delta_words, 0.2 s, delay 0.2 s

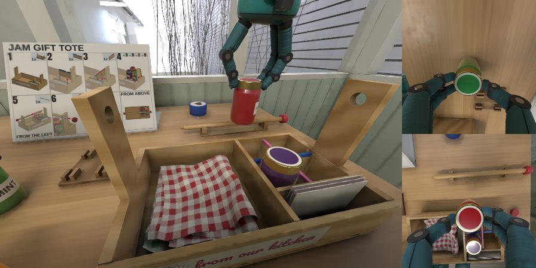R 94 40 284, -3 98 19, 98 0 18, 43, tips 0 -30 145, 12 30 147, -12 30 147. L -347 139 145, 10 99 1, -17 0 99, 43, tips 0 30 145, 12 -31 147, -12 -29 146. Base. Head -10 30. Camera 227, 0 50 87, 100 0 0

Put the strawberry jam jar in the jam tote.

R right 17 down 4 near 56 tipnear 1 close 15t500521493i500481495m500482496 L right 0 close 15t500478493i500518496m500517495 B500500500 E500500
